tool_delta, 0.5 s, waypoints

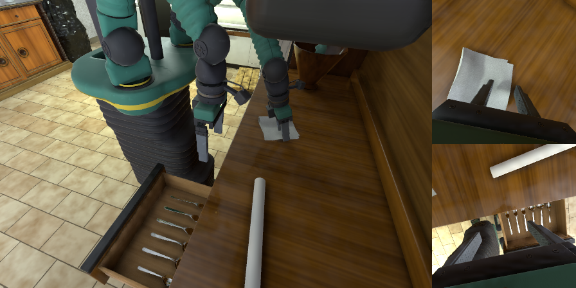R -6 393 418, 0 100 0, -33 0 -94, 110. L 267 497 589, 34 94 3, 8 0 -100, 50. Camera 751, 1 69 72, 100 -2 0

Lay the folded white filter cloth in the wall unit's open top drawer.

R500500500500500500500 L512522459500500500500
